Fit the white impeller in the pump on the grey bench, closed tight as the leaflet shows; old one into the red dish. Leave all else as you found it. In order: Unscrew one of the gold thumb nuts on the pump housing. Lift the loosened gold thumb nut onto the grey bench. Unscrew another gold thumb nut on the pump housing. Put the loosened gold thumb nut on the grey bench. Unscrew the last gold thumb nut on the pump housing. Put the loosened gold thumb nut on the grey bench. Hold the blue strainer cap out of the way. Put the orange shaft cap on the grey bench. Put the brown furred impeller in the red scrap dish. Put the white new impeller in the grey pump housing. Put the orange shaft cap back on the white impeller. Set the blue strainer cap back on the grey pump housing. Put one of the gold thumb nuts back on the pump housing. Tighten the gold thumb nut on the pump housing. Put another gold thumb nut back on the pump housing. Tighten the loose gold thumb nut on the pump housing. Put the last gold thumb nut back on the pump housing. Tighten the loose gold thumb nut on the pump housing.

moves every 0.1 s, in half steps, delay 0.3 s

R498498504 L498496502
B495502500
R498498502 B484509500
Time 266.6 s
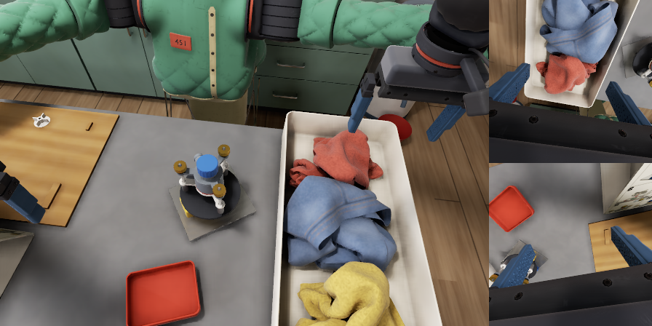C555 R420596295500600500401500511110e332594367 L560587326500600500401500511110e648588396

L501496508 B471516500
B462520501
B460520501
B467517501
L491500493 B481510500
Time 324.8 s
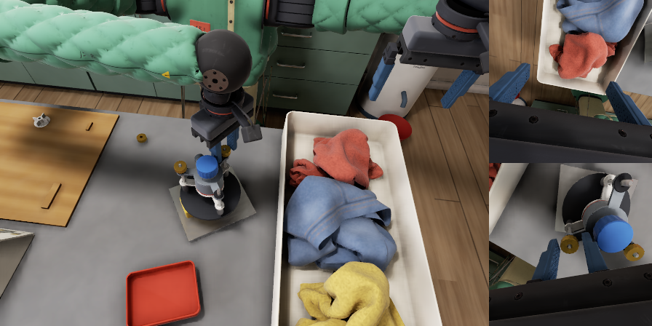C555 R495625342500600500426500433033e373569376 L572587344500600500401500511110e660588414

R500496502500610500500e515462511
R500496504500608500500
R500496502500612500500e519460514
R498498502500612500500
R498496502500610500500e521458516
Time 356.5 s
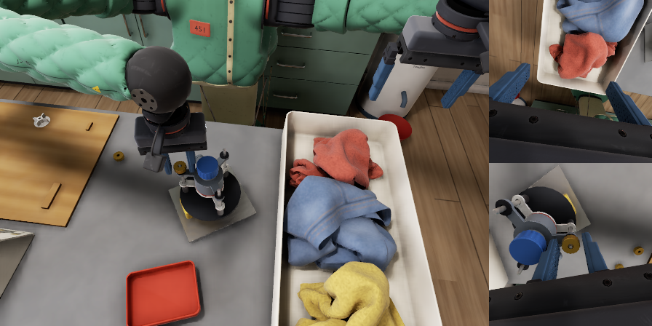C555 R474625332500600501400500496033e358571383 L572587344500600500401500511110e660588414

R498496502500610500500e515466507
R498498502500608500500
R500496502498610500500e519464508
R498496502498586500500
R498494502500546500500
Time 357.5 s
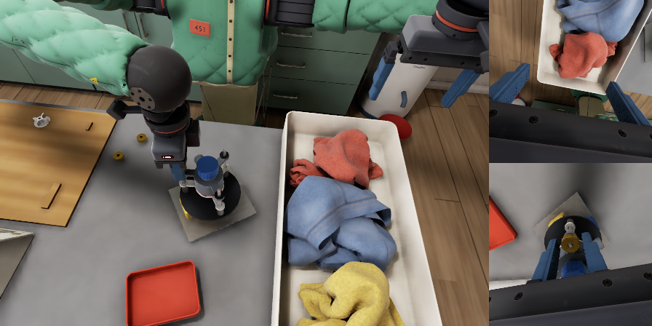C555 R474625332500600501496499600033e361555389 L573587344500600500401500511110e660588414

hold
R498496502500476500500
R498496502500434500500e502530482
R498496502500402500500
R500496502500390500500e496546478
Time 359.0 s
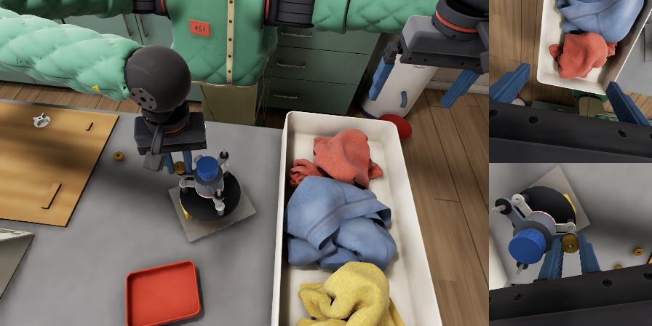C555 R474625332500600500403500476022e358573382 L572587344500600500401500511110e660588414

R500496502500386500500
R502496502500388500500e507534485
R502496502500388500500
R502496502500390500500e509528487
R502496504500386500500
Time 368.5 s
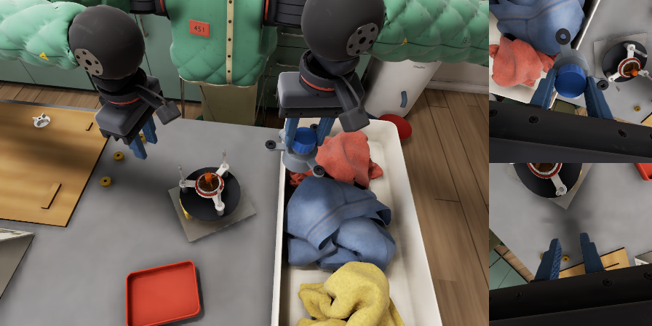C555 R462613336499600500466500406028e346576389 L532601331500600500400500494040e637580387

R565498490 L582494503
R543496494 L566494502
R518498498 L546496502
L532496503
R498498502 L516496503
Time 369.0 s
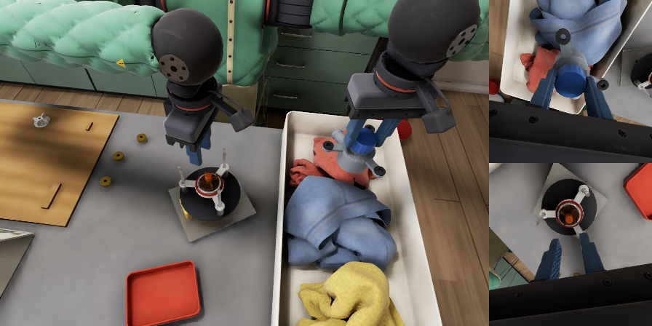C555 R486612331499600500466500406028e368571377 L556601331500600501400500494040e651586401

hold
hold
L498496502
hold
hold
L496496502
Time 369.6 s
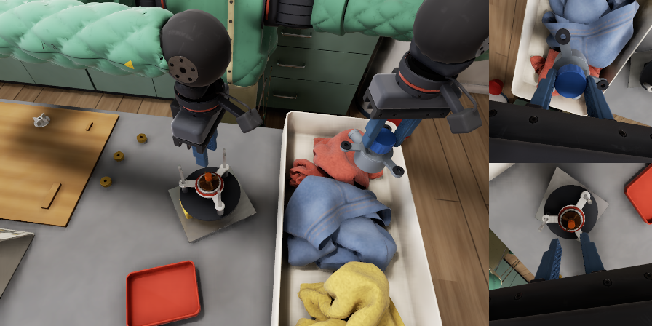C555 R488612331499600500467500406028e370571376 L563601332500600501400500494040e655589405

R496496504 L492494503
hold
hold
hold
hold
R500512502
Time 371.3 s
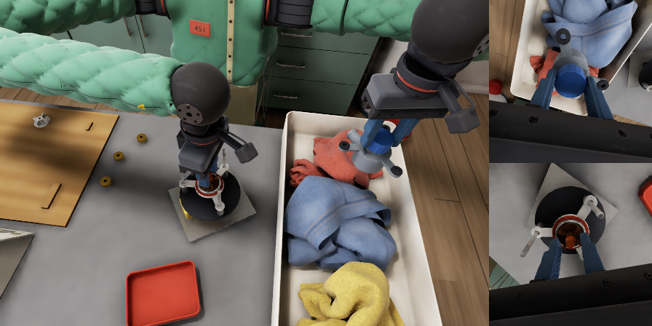C555 R487630331499600500467500406028e369580374 L562601331500600501400500494040e655588405

hold
hold
hold
hold
R498498502
hold
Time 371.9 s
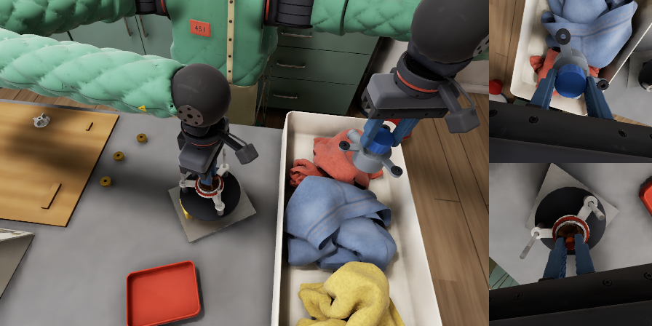C555 R487631331499600500467500406013e369580374 L562601331500600501400500494040e655588405

hold
R498488502
R498476502
R498460504
R498456504e510482501
R500452504e512480501
R498450502e510482501
R488448501e502486504
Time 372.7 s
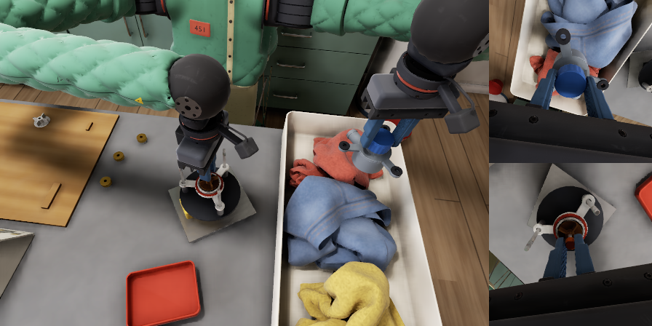C555 R487626331499600500467500406013e369579374 L562601331500600501400500494040e654588405

R470448499
R432460496
R396478493e431512534
R374498491e416524541
R372510490e418530543
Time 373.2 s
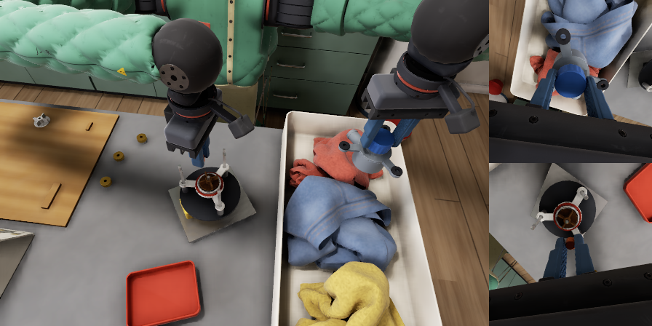C555 R483613330499600500467500406013e368573377 L562601331500600501400500494040e654588405

R384534492e426540537
R392554490e430548536
R400574491e435554534
R408584494e441558533
R408588494e445560533
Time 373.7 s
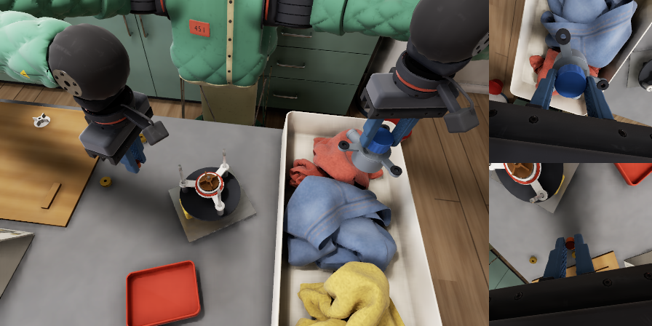C555 R453617327500600500467500406013e347577388 L562601332500600501400500494040e655589405

R412588494e451558532
R424584495e459550528
R440580497
R466566499
R488556501
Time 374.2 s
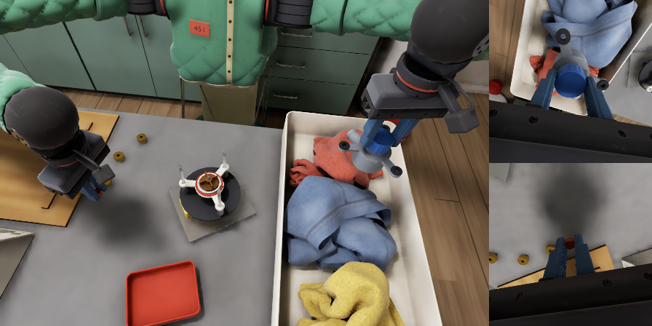C555 R430639324500600500467500406013e330591398 L562601331500600501400500494040e655589405

R498540502
R500530502
R500516502
R500510502
R498504502
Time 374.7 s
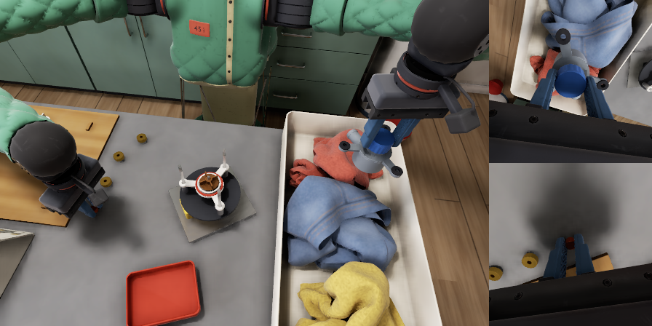C555 R424655323499600500467500406013e325599401 L562601331500600501400500494040e655589405

hold
hold
R500500502500500500515
R500500502500500500513
hold
hold
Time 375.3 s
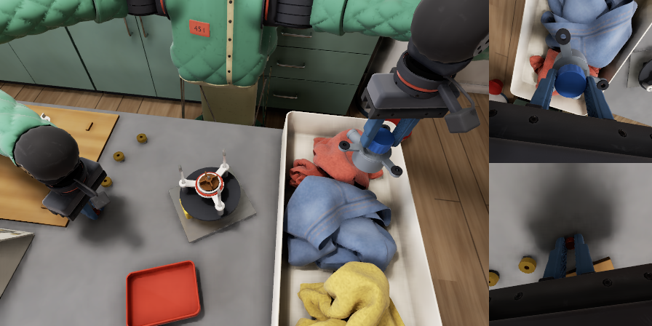C555 R424657323499600500467500406013e325601401 L562601331500600501400500494040e655589405

R498492502
R498484502
R498478502
R500472502e507488495
R502464504500504500526e507486495
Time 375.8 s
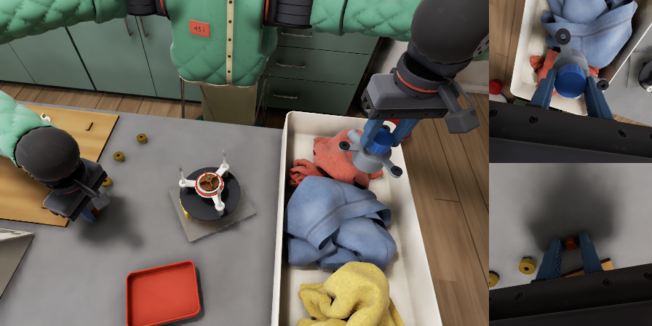C555 R424657323499600500467500406026e325601401 L562601331500600501400500494040e655589405

R506452505500510500500e511482491
R522438504500518500500e520474484
R546424506500524500500e535464471
R570412508500530500500e546458462
R579406509500532500500e556450457
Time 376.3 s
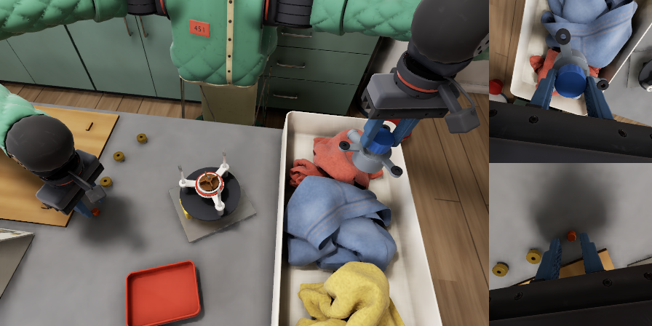C555 R425649324499600500464500407038e325597401 L562601331500600501400500494040e655589405

R581408509500532500500e558450459
R583406512500534498500e564446460
R587414512500534500500e568448460
R595422513498536500500e578448457
R605448514500534500500e585458453
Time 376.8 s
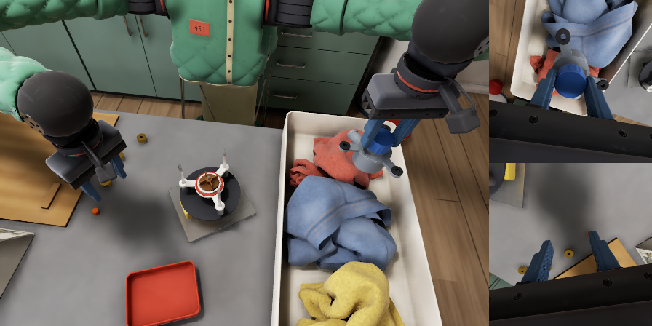C555 R442628325499600500441500419052e336584394 L562601331500600501400500494040e655589405

R613470514500534498500e589468452
R613486514500532498500e589478452
R601496513500528500500e582484457
R581496511500522500500
R557498509498516500500
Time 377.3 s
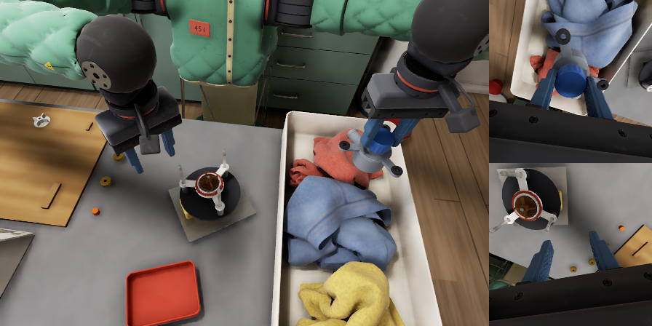C555 R468612328499600500419500441052e355570385 L562601331500600501400500494040e655589405

R532496507498510498500
R512496503
hold
hold
hold
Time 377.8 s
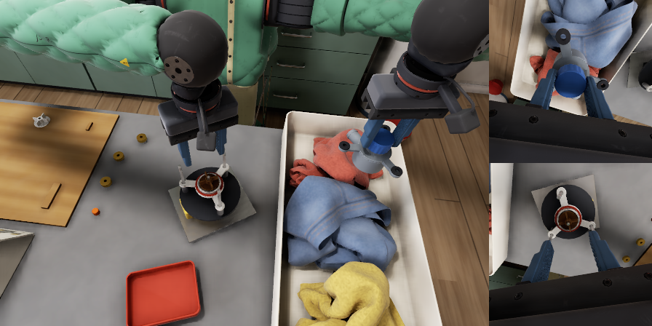C555 R487612331499600500410499457052e370566379 L562601331500600501400500494040e654588405

R500510504
R498526504
R498542502
R498552502e503530486
R498558502e503530486
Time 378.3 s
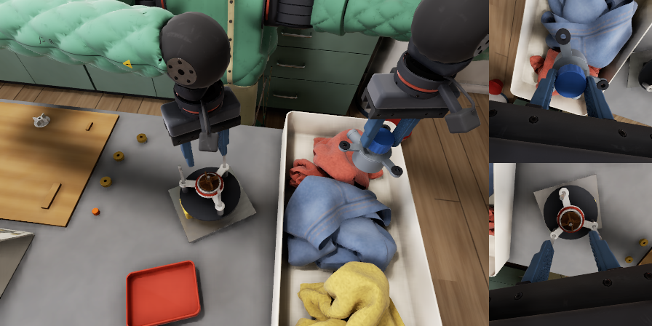C555 R487614331500600500410500457052e370567378 L562601332500600501400500494040e655588405

R498556502e503532486
R498550502
R500538504
R498526504
R498518502
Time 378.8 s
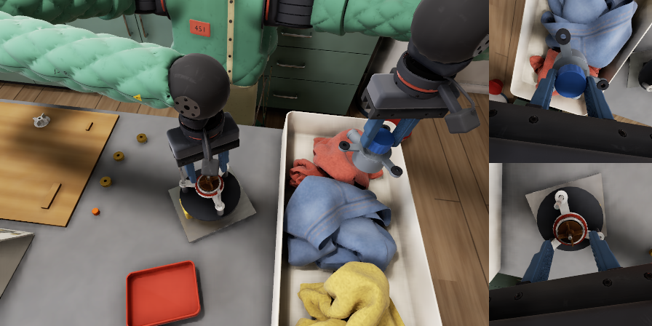C555 R487628331500600500410500457052e369572376 L562601331500600501400500494040e655588405

R498510502
hold
hold
R498496502500500500460
R498496502500500500460
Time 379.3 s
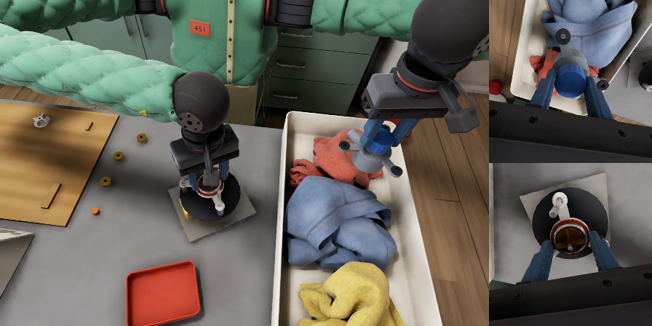C555 R487634331500600500410500457052e369577375 L562601331500600501400500494040e655588405

R500496502500500500460
R500498502500500500460
R498498502500500500490
R498498502500500500490
R498496502500500500490
hold
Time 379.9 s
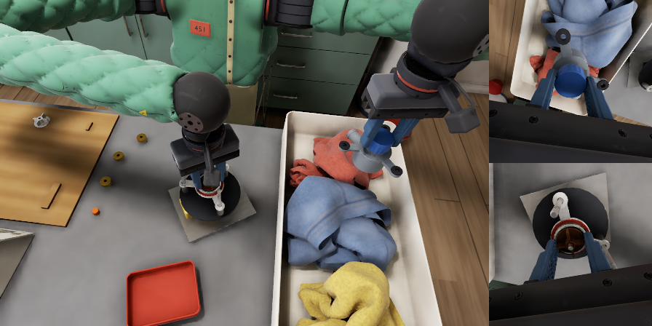C555 R487634331499600500410500457038e369577375 L562601331500600501400500494040e655588405

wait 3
R498484502
R498470502
R498454502e510484501
R498446502e510478503
R500438502e512476503
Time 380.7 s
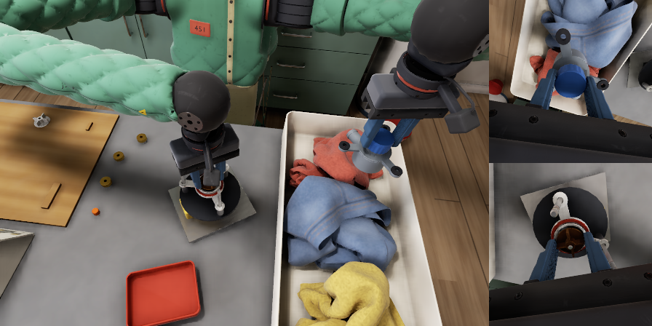C555 R487632331500600501410500457038e369576375 L562601331500600501400500494040e654588405

R498440502e512482501
R493440489e512484501
R484442472
R471460439
R458480408e515516485
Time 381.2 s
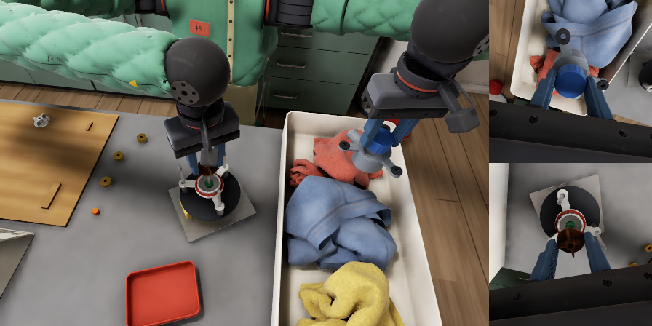C555 R487619330499600500410500457038e370570377 L562601331500600501400500494040e655588405

R452500389e518524482
R450512389e522530478
R453534397e522540476
R455556403e522546474
R460574412e523554472
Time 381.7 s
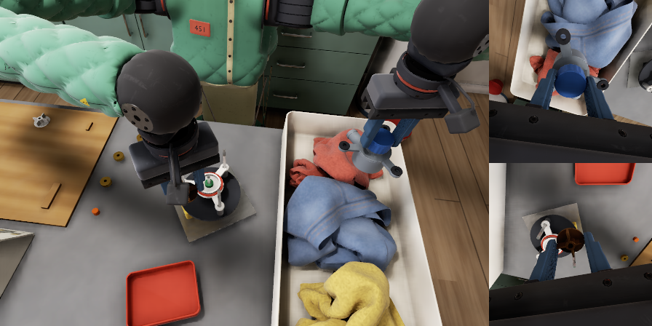C555 R479613310500600501410500457038e372569376 L562601331500600501400500494040e654588405

R463584420e523558472
R470584433e522560474
R474576449e520554478
R484562472e518542482
R493542491
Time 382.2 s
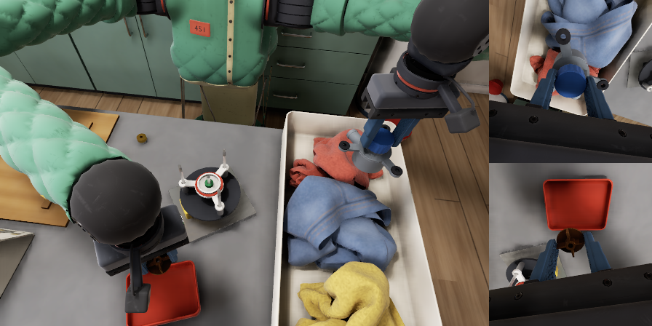C555 R469630286500600501410500457038e375579371 L562601331500600501400500494040e655588405

R500518502
hold
R500498502
R498498502
R498500502
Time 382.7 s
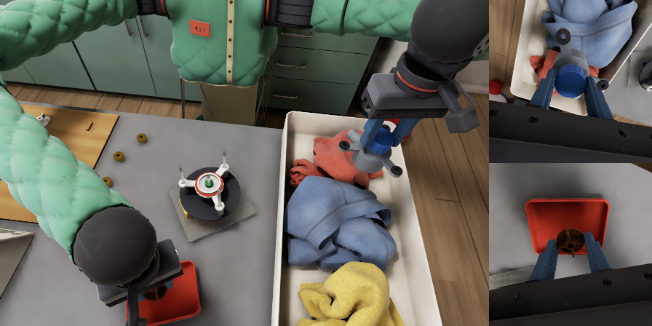C555 R467642280499600500410500457038e376587369 L562601332500600501400500494040e655588405

R500508502
R502520504
R504534504
R502544504
R500544502
R500538502
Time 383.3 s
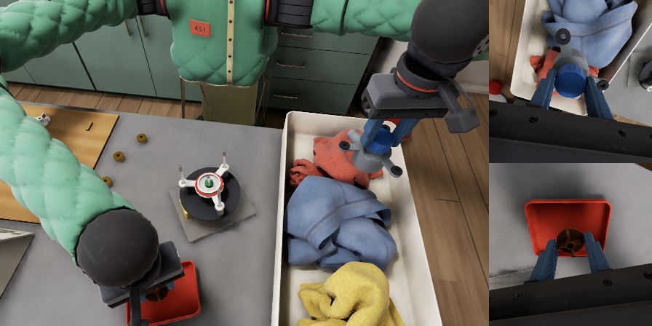C555 R467644280499600500410500457038e376588369 L562601331500600501400500494040e655588405

R500528504e513520491
R498516504
R498504502
hold
hold
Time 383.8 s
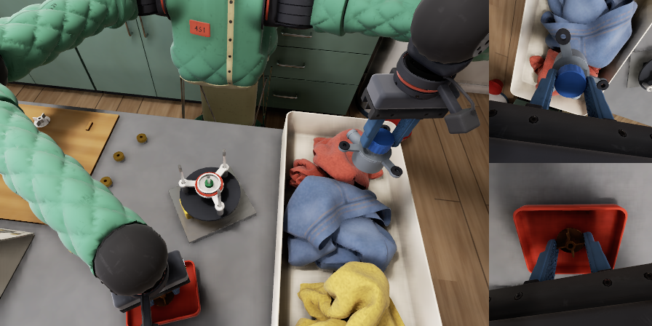C555 R468655280499600501410500457038e376594368 L562601331500600501400500494040e655588405

hold
R500500502500500500514
R500500502500500500509
hold
hold
R498494504
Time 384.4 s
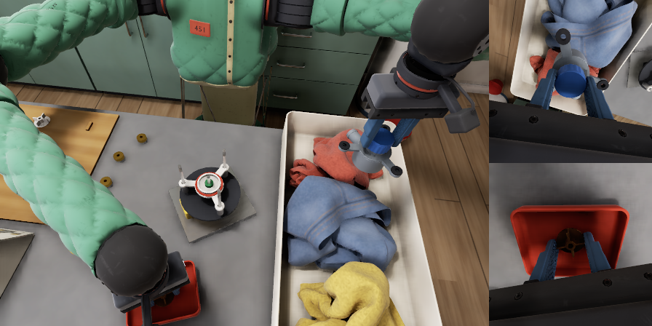C555 R468656280500600501410500457038e376594368 L562601331500600501400500494040e655588405

hold
R498490502
R500480502
R500464502
R498450504
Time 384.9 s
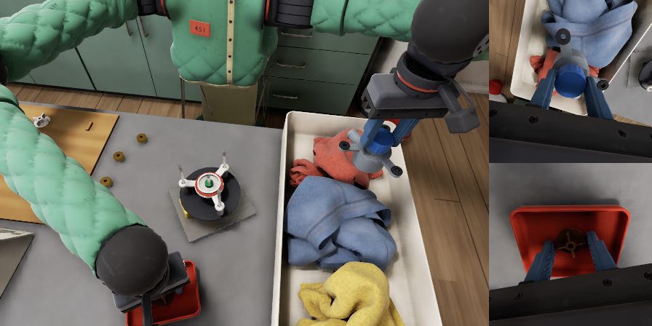C555 R468656281499600501410500457047e375594368 L562601331500600501400500494040e655588405

R491444511498502500507
R478442526498506500500e487474511
R455446550500510500500
R433456576500512500500
R415472595500514498500
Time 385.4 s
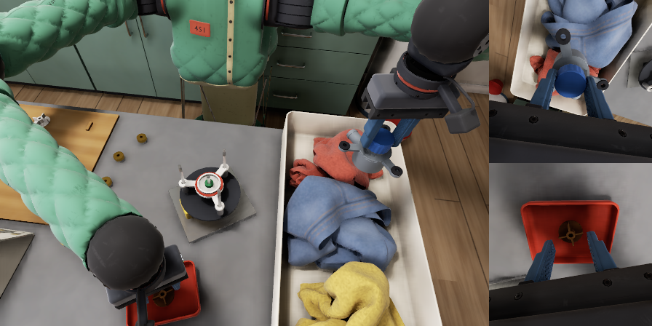C555 R467647281499600500409500458053e375590369 L562601331500600501400500494040e655588405

R410482602502514498500e400496561
R410492606502514500500e404496566
R412498606502514500500e405502570
R410506604502514500500e407512574
R408508604502516500500e408514580
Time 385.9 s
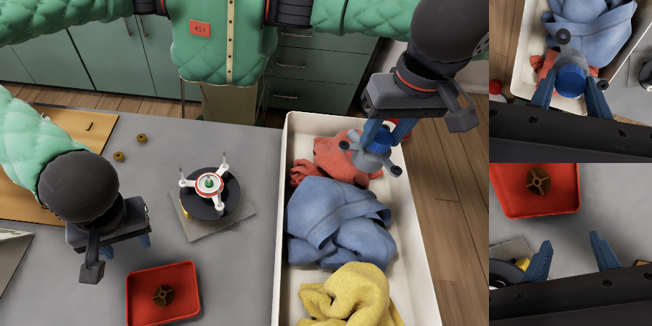C555 R450638299500600500405500467054e353584381 L562601332500600501400500494040e655589405

R408508606502516500500e412518584
R408506606502514500500e416520589
R410508606502514500500e419522593
R412508604502514500500e425526596
R410506604502514500500e426526606
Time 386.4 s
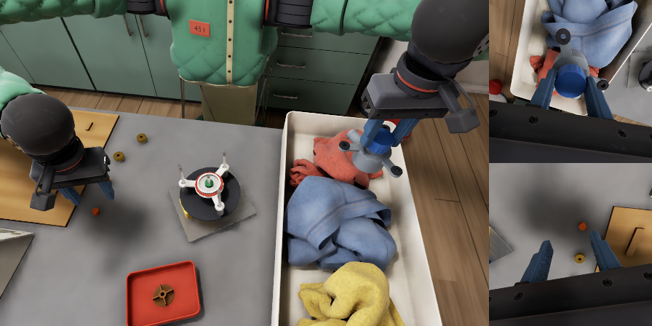C555 R427639325500600500402500480054e327585403 L562601331500600501400500494040e655589405

R408506602502514500500e432528610
R410506602500514500500e437530615
R410508604502516500500e441536621
R410508606502516500500e446542628
R410508604502514500500e456544629
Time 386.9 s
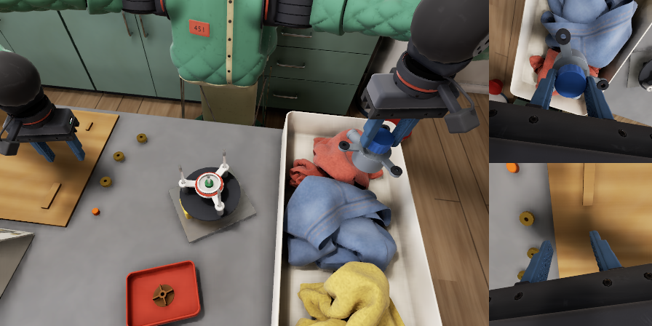C555 R404641351500600500400500492054e306590431 L562601332500600501400500494040e655589405

R415506599502514500500e464542627
R421506591502512500500
R435504576500510500500
R453502554500508500500
R473500530
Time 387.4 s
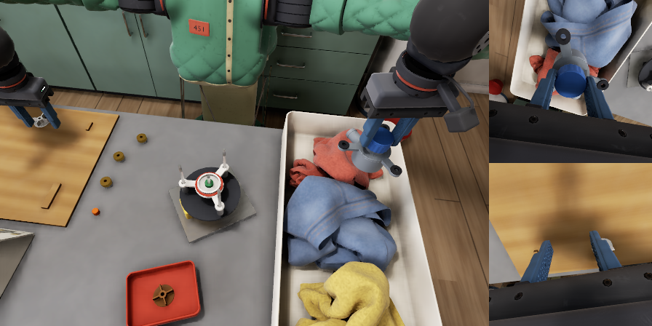C555 R381644377500600500400500505054e292601466 L562600332500600501400500494040e655589405

R489500513
R500498504
hold
hold
hold
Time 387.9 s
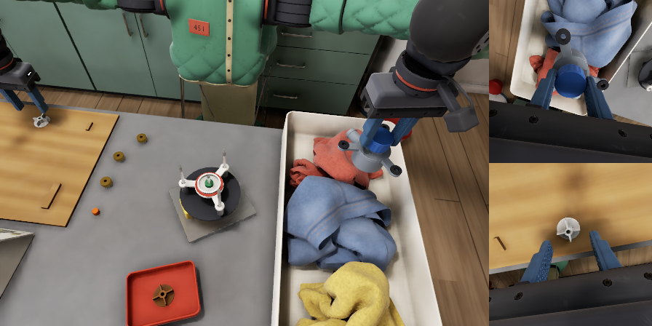C555 R370645389500600500401500511054e289608484 L562600332500600501400500494040e655589405

hold
R504498500
hold
hold
hold
